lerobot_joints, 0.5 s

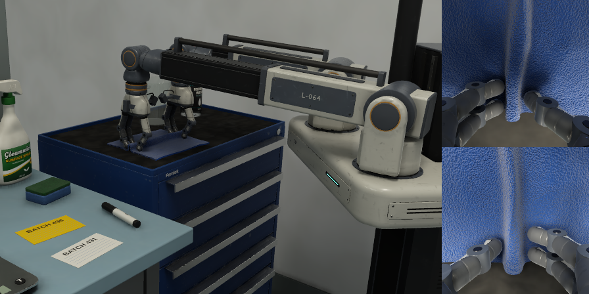R joints 29 94 35 0 -92 18, 451 -396 18, 2 -1 -100, 67 -74 2, 25, tips 0 -22 145, 12 20 146, -12 20 146. L joints -40 93 268 0 -91 -8, 585 -272 19, 2 -1 -100, -68 74 -3, 19, tips 0 17 146, 12 -19 147, -12 -19 147. Torso joints 683. Camera 605 1209 482, -17 -94 -30, -99 16 4
{"right_j1.pos": 29.3, "right_j2.pos": 93.9, "right_j3.pos": 35.2, "right_j4.pos": -0.2, "right_j5.pos": -92.5, "right_j6.pos": 18.4, "right_grip.pos": 20, "right_thumb_x.pos": 0.0, "right_thumb_y.pos": -22.3, "right_thumb_z.pos": 145.2, "right_index_x.pos": 11.5, "right_index_y.pos": 20.4, "right_index_z.pos": 146.5, "right_middle_x.pos": -11.5, "right_middle_y.pos": 20.1, "right_middle_z.pos": 146.4, "left_j1.pos": -39.6, "left_j2.pos": 92.6, "left_j3.pos": 267.7, "left_j4.pos": -0.2, "left_j5.pos": -91.0, "left_j6.pos": -7.9, "left_grip.pos": 15, "left_thumb_x.pos": 0.0, "left_thumb_y.pos": 17.2, "left_thumb_z.pos": 145.6, "left_index_x.pos": 11.5, "left_index_y.pos": -19.1, "left_index_z.pos": 146.8, "left_middle_x.pos": -11.5, "left_middle_y.pos": -19.2, "left_middle_z.pos": 146.7, "t1.pos": 682.7}

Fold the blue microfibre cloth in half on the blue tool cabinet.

{"right_j1.pos": 29.3, "right_j2.pos": 93.5, "right_j3.pos": 35.4, "right_j4.pos": -0.2, "right_j5.pos": -92.1, "right_j6.pos": 18.4, "right_grip.pos": 9, "right_thumb_x.pos": 0.0, "right_thumb_y.pos": -16.0, "right_thumb_z.pos": 145.0, "right_index_x.pos": 11.5, "right_index_y.pos": 12.3, "right_index_z.pos": 146.3, "right_middle_x.pos": -11.5, "right_middle_y.pos": 12.3, "right_middle_z.pos": 146.2, "left_j1.pos": -39.6, "left_j2.pos": 92.6, "left_j3.pos": 268.0, "left_j4.pos": -0.2, "left_j5.pos": -91.0, "left_j6.pos": -7.9, "left_grip.pos": 1, "left_thumb_x.pos": 0.0, "left_thumb_y.pos": 7.7, "left_thumb_z.pos": 145.5, "left_index_x.pos": 11.5, "left_index_y.pos": -10.0, "left_index_z.pos": 146.8, "left_middle_x.pos": -11.5, "left_middle_y.pos": -10.0, "left_middle_z.pos": 146.6, "t1.pos": 682.2}
